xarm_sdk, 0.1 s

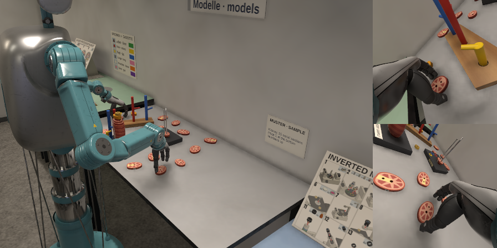R 357 -230 38, 0 0 -100, 73 68 0, 80, tips 15 -1 125, 22 94 126, 4 94 126. L 400 416 15, 1 0 -100, -100 -3 -1, 56, tips 15 -11 124, 21 -82 126, 4 -82 125. Base. Camera -146 -1298 750, 46 79 -41, 86 -51 0
right.set_servo_cartesian([356.9, -230.2, 37.7, -180.0, -0.1, 133.1])
right.set_gripper_position(705)
right.move_thumb(15.1, -0.5, 124.5)
right.move_index(21.6, 94.1, 126.0)
right.move_middle(3.7, 94.1, 125.6)
left.set_servo_cartesian([400.0, 415.5, 14.7, -179.3, 0.0, -88.0])
left.set_gripper_position(495)
left.move_thumb(15.1, -11.1, 124.4)
left.move_index(21.0, -81.7, 125.6)
left.move_middle(4.2, -82.2, 125.1)
base.move(0.0, 0.0, 0.0)

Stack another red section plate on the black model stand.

right.set_servo_cartesian([357.0, -230.0, 37.6, -180.0, -0.1, 133.1])
right.set_gripper_position(702)
right.move_thumb(15.2, 0.1, 124.6)
right.move_index(21.6, 94.3, 126.0)
right.move_middle(3.7, 93.7, 125.6)
left.set_servo_cartesian([399.8, 415.7, 13.4, -179.2, 0.1, -88.0])
left.set_gripper_position(430)
left.move_thumb(15.1, -17.1, 124.4)
left.move_index(21.0, -76.8, 125.6)
left.move_middle(4.2, -77.2, 125.1)
base.move(0.0, 0.1, 0.0)
